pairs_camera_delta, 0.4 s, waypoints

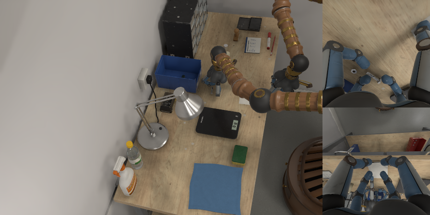R 610 -82 1969, -7 42 91, -91 35 -23, 42, tips 0 -31 179, 31 0 179, 0 31 179, -31 0 179. L 336 -111 2147, 16 58 80, 97 7 -24, 150, tips 0 135 166, 34 0 132, 0 -35 132, -34 0 132. Camera 1710, -13 -58 -81

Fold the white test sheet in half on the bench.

R: position x=+20 y=-18 z=+14 rotation rx=-14.5 ry=-2.1 rz=+7.4 grip=+1 thumb thumb_x=+0 thumb_y=+0 thumb_z=+0 index index_x=+0 index_y=+0 index_z=+0 middle middle_x=+0 middle_y=+0 middle_z=+0 ring ring_x=-1 ring_y=+0 ring_z=-1 | L: position x=+1 y=+1 z=+3 rotation rx=+0.3 ry=-1.3 rz=+0.7 grip=-3 thumb thumb_x=+0 thumb_y=-3 thumb_z=+2 index index_x=+0 index_y=+0 index_z=+0 middle middle_x=+0 middle_y=+0 middle_z=+0 ring ring_x=+0 ring_y=+0 ring_z=+0
